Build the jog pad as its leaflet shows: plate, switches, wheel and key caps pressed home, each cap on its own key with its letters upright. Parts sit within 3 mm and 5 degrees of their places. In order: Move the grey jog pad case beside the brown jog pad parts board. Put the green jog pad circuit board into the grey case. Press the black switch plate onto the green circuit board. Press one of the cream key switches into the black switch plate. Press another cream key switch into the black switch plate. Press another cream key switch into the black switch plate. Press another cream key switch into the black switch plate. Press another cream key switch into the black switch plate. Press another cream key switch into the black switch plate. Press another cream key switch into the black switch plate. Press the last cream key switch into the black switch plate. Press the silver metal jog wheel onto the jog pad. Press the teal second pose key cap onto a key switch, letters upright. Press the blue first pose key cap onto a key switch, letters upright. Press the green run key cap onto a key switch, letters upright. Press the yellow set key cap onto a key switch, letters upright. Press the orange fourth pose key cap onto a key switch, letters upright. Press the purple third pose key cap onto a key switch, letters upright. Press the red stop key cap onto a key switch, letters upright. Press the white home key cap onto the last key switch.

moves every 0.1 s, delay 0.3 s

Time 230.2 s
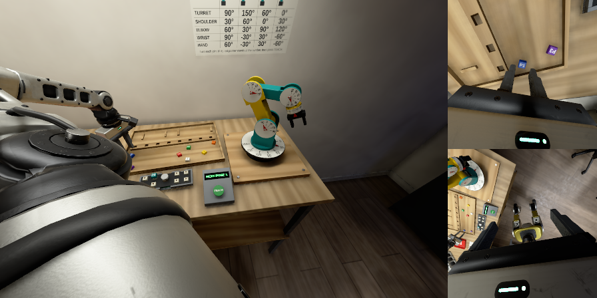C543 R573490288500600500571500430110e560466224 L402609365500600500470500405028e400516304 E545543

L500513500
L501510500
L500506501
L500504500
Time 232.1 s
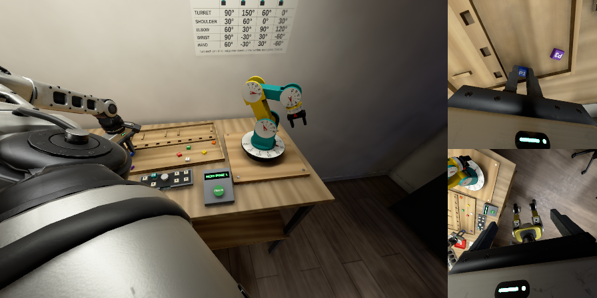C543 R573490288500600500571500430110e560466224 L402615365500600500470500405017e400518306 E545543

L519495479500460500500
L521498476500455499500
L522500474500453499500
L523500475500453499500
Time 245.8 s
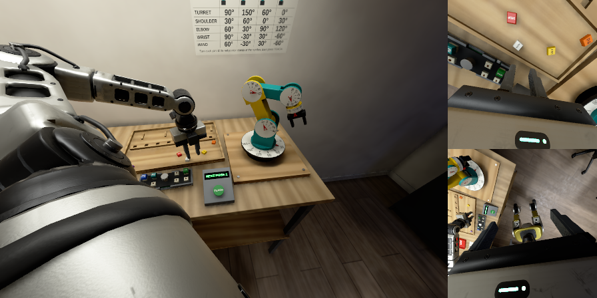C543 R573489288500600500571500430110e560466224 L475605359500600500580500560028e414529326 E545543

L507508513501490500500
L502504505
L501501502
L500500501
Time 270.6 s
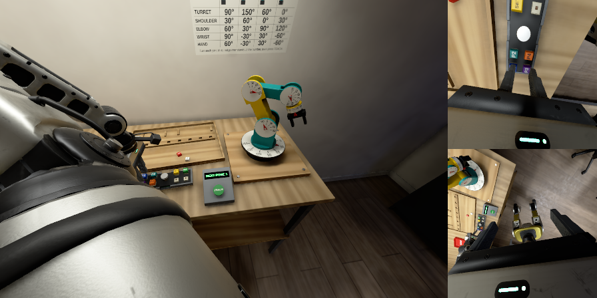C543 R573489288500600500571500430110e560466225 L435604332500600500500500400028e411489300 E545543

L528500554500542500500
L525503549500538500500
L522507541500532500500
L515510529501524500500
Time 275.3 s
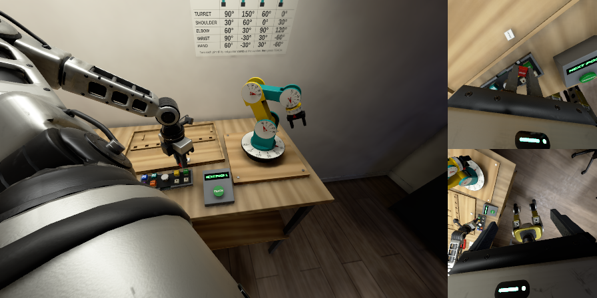C543 R573490288500600500571500430110e560466223 L464606341500600500585500447017e411509317 E545543

L505505489500476499500
L502511494500486500500
L501513498
L500511500
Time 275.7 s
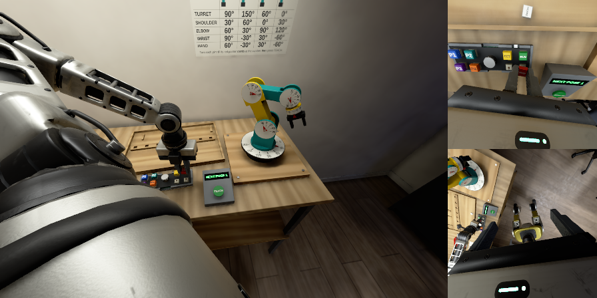C543 R573490288500600500571500430110e560466223 L468606333500600500600500509017e411510318 E545543

L500506500500500500500
hold
hold
hold
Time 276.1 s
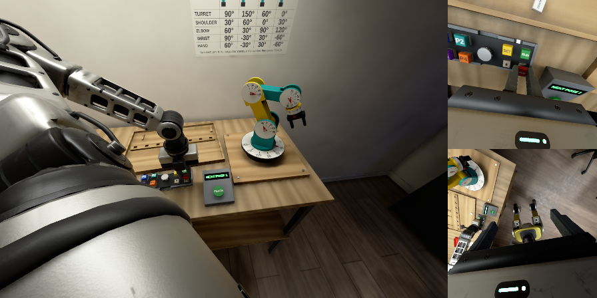C543 R573490288500600500571500430110e560466223 L468611332500600500599500517017e411513320 E545543

L499502501500499500500
L499504501500498500500
L499505500
L499504500
L500504500
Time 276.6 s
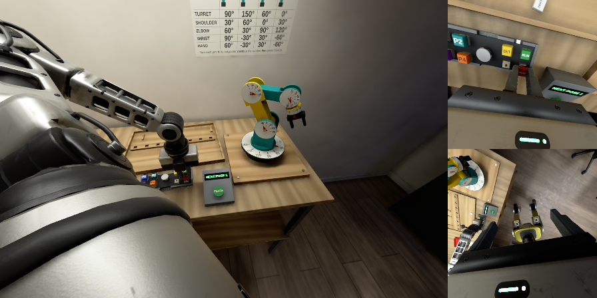C543 R573490288500600500571500430110e560466223 L468612332500600500598500518017e411514320 E545543

L500504500
L500505500
L500508500
L500510500
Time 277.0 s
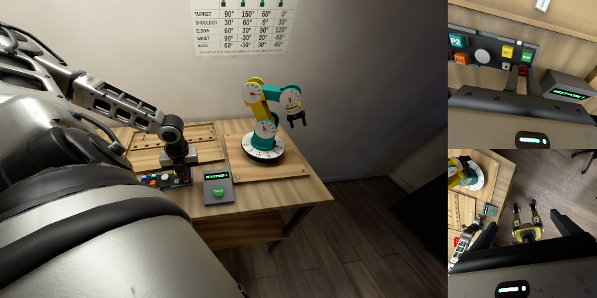C543 R573490288500600500571500430110e560466224 L468613332500600500598500519017e412515321 E545543

L500511501
hold
hold
L499505500
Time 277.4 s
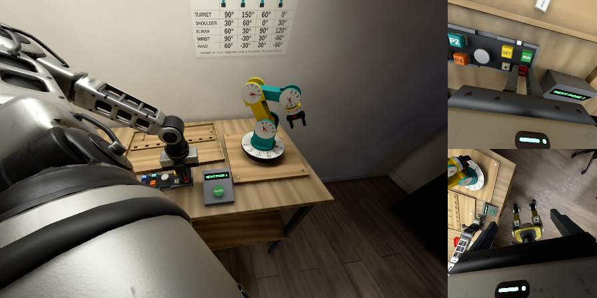C542 R573490288500600500571500430110e560466224 L468614333500600501598500519017e412515322 E545543

L500499500
L500498500
hold
hold
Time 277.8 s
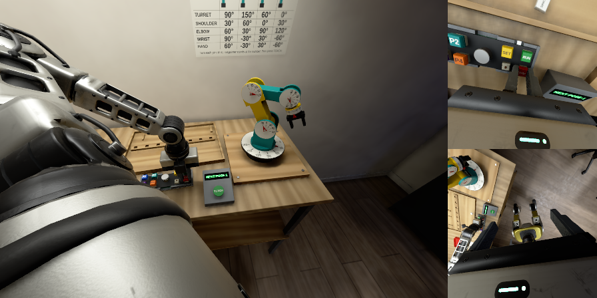C543 R573490287500600500571500430110e560466224 L468614332500600500598500519017e412515321 E545543

hold
L500500500
hold
hold
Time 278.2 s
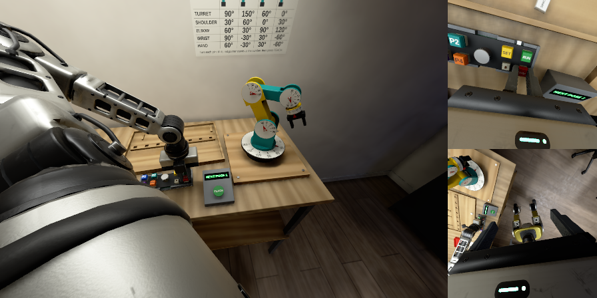C543 R573490288500600500571500430110e560466223 L468614332500600500598500519017e412515321 E545543

hold
L500500500500500500510
L500500500500500500505
L500499500
L500494500
L500488500
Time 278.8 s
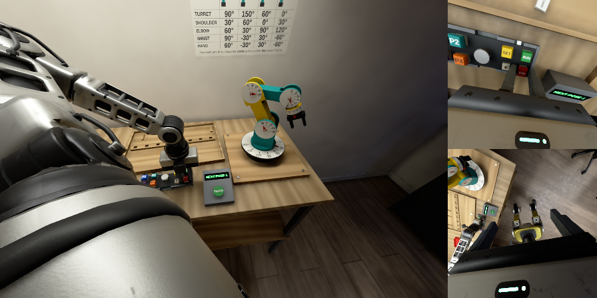C543 R573490288500600500571500430110e560466223 L468614332500600500598500519027e412515321 E545543

L500484501500502500500
L499482502500506500506
L499487505500516500500
L499495507500526500500
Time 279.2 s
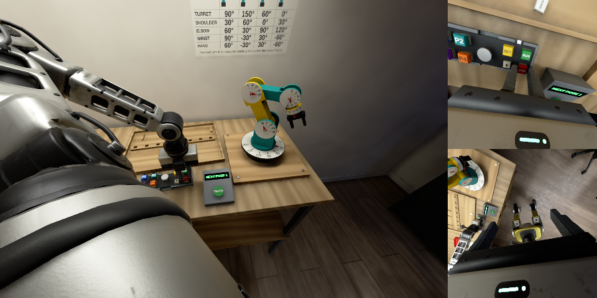C543 R573490288500600500571500430110e560466223 L468609332500600500598500518022e411511319 E545543

L499500510500535500500
L499500512500541500500
L499500513500545500500
L498500513500546500500
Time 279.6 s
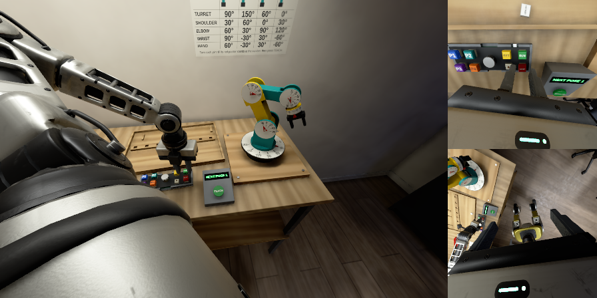C543 R573490288500600500571500430110e560466223 L467606335500600500600500490028e411509318 E545543

L498501512500545500500
L498500512500545500500
L498500513500545500500
L498500513500545500500
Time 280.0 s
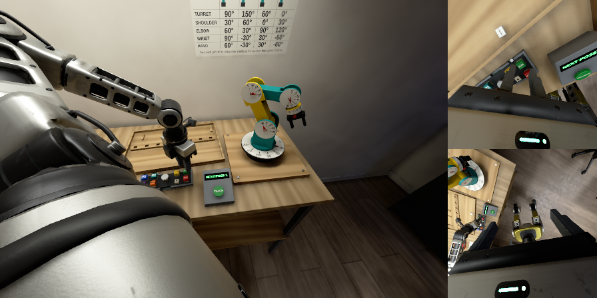C543 R573490288500600500571500430110e560466223 L467606341501600500568500426028e412509319 E545543

L499500512500545500500
L499500513501546500500
L499500513501546500500
L498500513500545500500
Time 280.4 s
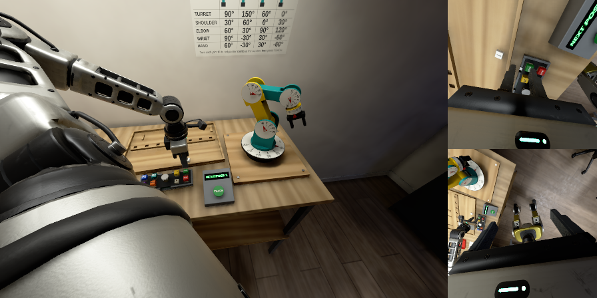C543 R573490288500600500571500430110e560466223 L466606345500600499517499401028e412511319 E545543

L498500512500545500500
L498500512500545500500
L498500513501545500500
L499500513501545500500
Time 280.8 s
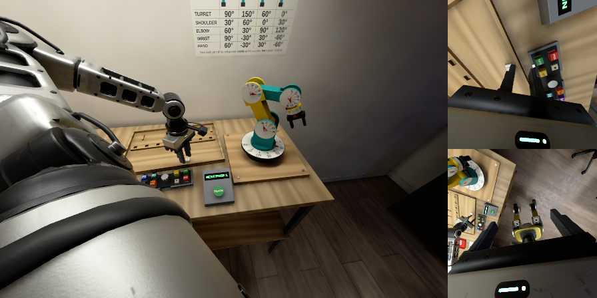C543 R573490288500600500571500430110e560466223 L465606351500600499452500412028e412513320 E545543

L499503512500543500500
L499506511500538500500
L499509508500528500500
L499510505500518500500
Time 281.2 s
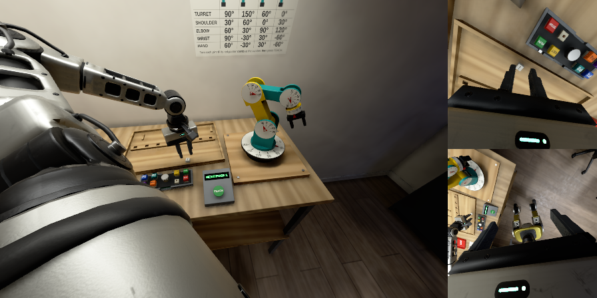C543 R573490288500600500571500430110e560466223 L465606357500600500406500467028e412516322 E545543

L499507502500510500500
hold
hold
L499505500
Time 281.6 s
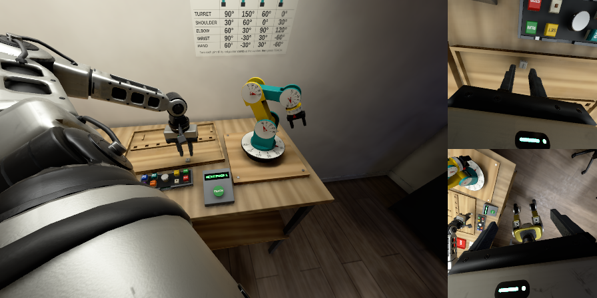C543 R573490288500600500571500430110e560466223 L464610359500600499400500497028e413520323 E545543

L499510500501499500500
L499514500
L500514500
L500513500
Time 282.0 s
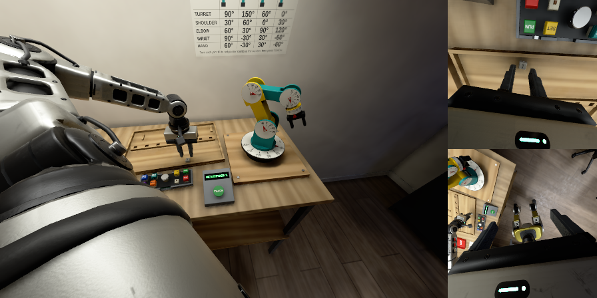C543 R573490288500600500571500430110e560466223 L464611359500600500400500497028e413520323 E545543

L500510500
L500507500
L500504501
hold
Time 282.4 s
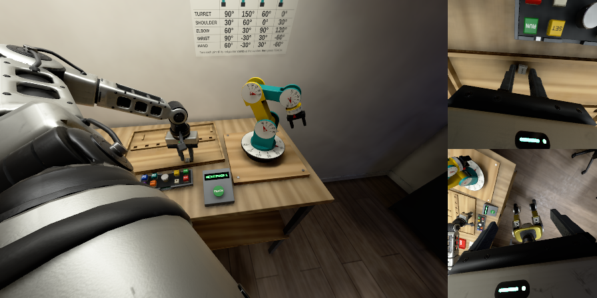C543 R573490288500600500571500430110e560466223 L464617359500600500400500496028e413523325 E545543

hold
L500500499500500500481
hold
L500500500
hold
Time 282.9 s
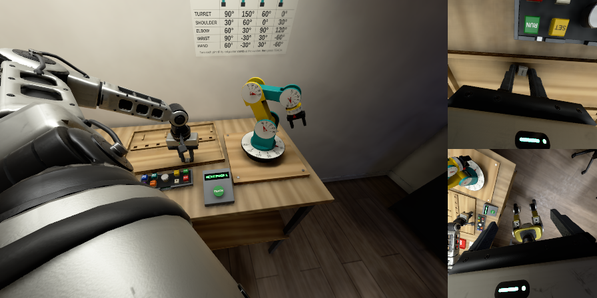C543 R573490288500600500571500430110e560466223 L464618359500600500400500496028e413525325 E545543

hold
hold
L500493500
L500485499500499500500
L500475498500496500500
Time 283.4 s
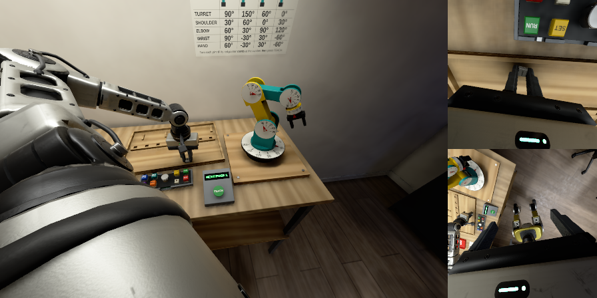C543 R573490288500600500571500430110e560466223 L464618359500600500400500496017e413525325 E545543

L500471494500490500500
L498477488500479500500
L497488481499468500500
L496496477499460500500
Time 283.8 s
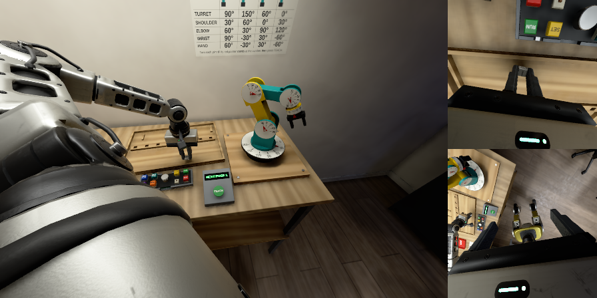C543 R573490288500600500571500430110e560466223 L464613359500600500400500494017e413521324 E545543

L496499474500455500500
L496500473500453500500
L496500472499453500500
L495500473499453500500
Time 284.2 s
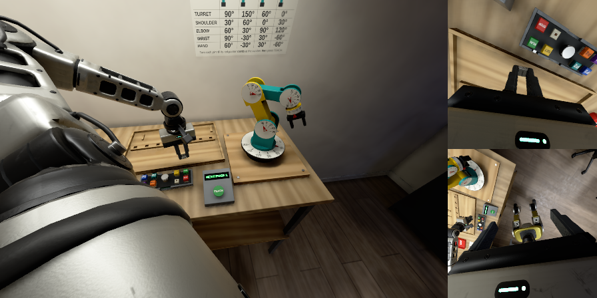C543 R573490288500600500571500430110e560466223 L463606352500600500412500453017e412511320 E545543

L495500473500453500500
L496500476500457500500
L497501479499463500500
L498506486499475500500
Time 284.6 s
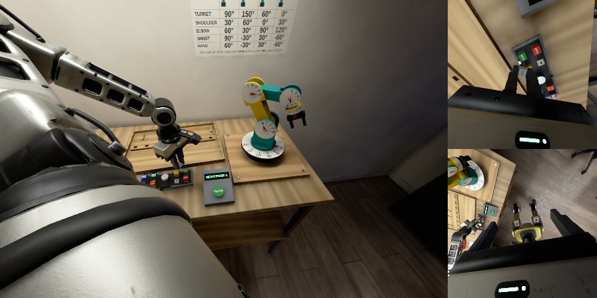C543 R573490288500600500571500430110e560466223 L461606339500600500470500405017e412503315 E545543

L499510492500486500500
L500512496500494500500
L500511499500498500500
L500508500
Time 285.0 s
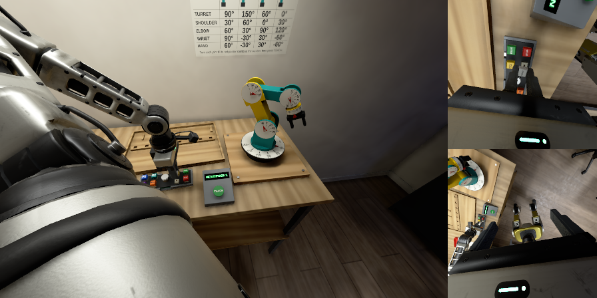C543 R573490288500600500571500430110e560466224 L460607332500600500513500401017e412501314 E545543

hold
hold
hold
L499501501
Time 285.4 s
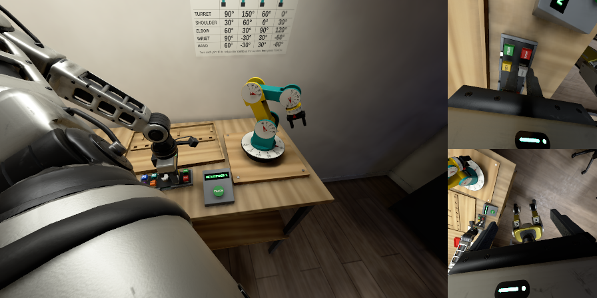C543 R573490288500600500571500430110e560466223 L460612330500600500519500402017e412504316 E545543

L499502501500501500500
L500503500
L500504500
L500505500
L500505500
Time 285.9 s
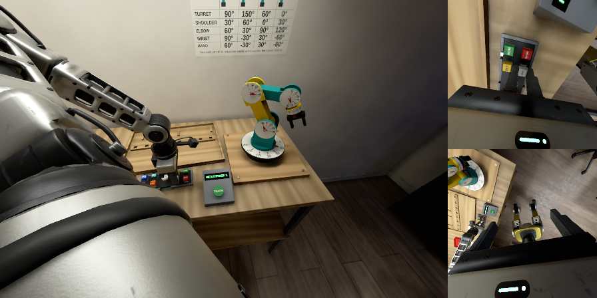C543 R573490288500600500571500430110e560466223 L459612331500600500518500402017e412505317 E545543

L500505500
L500507500
L500509500
L500510500
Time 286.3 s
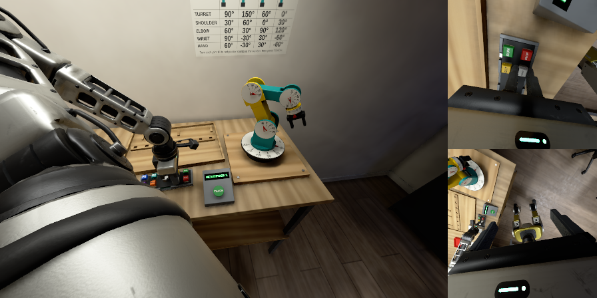C543 R573490288500600500571500430110e560466224 L459614331500600500518500402017e412506318 E545543

hold
hold
L500504500
L500499500
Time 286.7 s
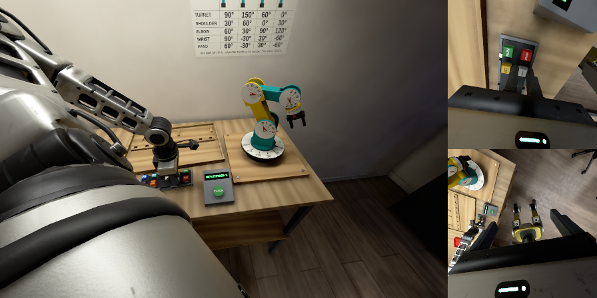C542 R573490288500600500571500430110e560466224 L459614331500600501518501402017e412507318 E545543

L500498500
hold
hold
hold
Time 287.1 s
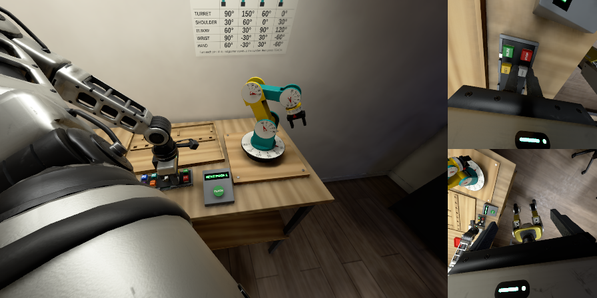C543 R573490288500600500571500430110e560466223 L459613330500600500518500402017e412506317 E545543

L500500500
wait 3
L500500500500500500510
L500500500500500500505
hold
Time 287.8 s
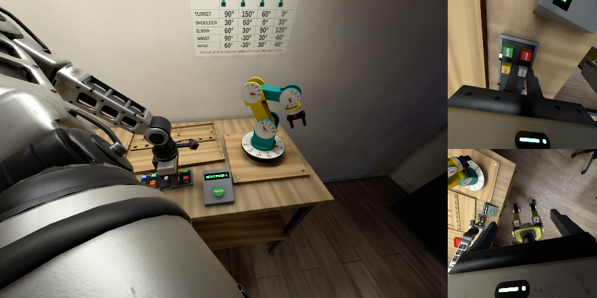C543 R573490288500600500571500430110e560466223 L459614331500600500518500402017e412506317 E545543

L500494501
L500487500
L497476501
L493467502500500500540
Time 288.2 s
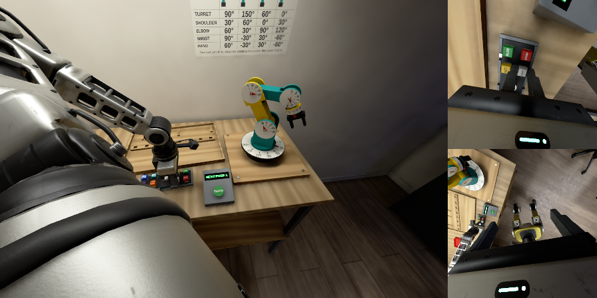C543 R573490288500600500571500430110e560466223 L459614331500600500518500402022e412506317 E545543

L483460507500500500540
L472458512500500500540
L459457517500500500531e491477450
L451458521
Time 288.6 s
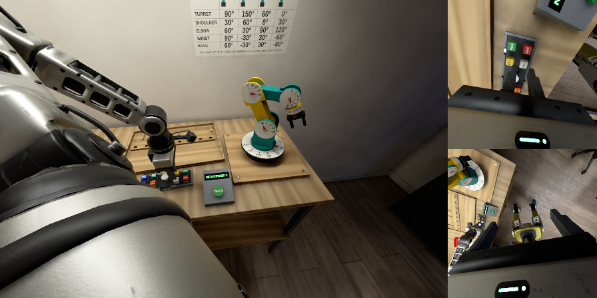C543 R573490288500600500571500430110e560466223 L457602331500600500518500402043e412493307 E545543

L451464520
L457473518
L469485513
L480494508
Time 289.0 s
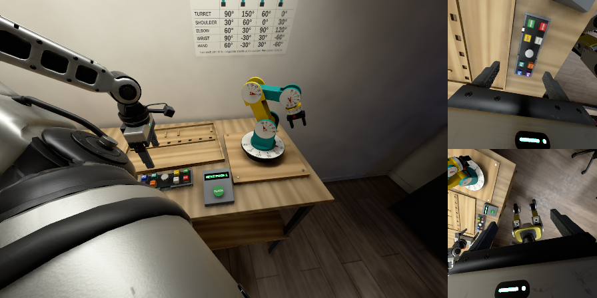C543 R573490288500600500571500430110e560466224 L442586338500600500518500402090e409487291 E545543

L490499504
hold
hold
hold
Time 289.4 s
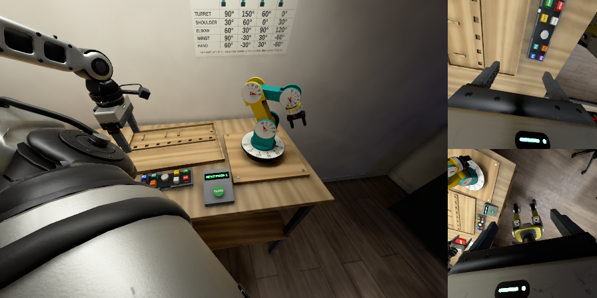C543 R573490288500600500571500430110e560466223 L428578344500600500518500402090e406488284 E545543

hold
hold
hold
hold
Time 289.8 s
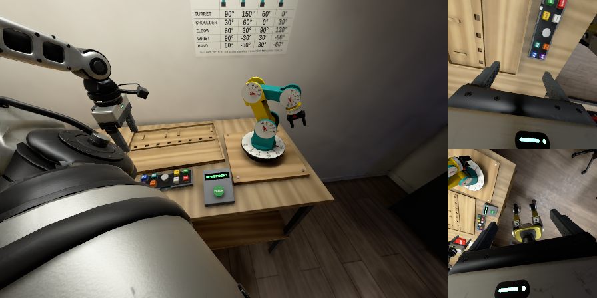C543 R573490288500600500571500430110e560466223 L427578344500600500518500402090e406488285 E545543

hold
hold
hold
hold
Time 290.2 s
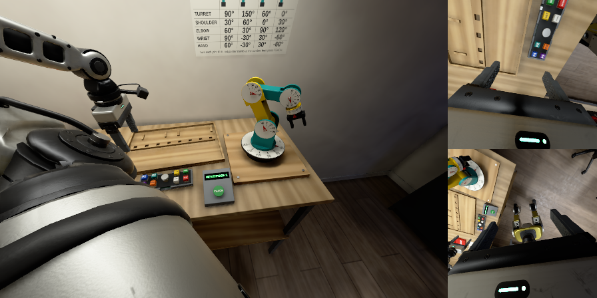C543 R573490288500600500571500430110e560466223 L427578344500600500518500402090e406488285 E545543

done
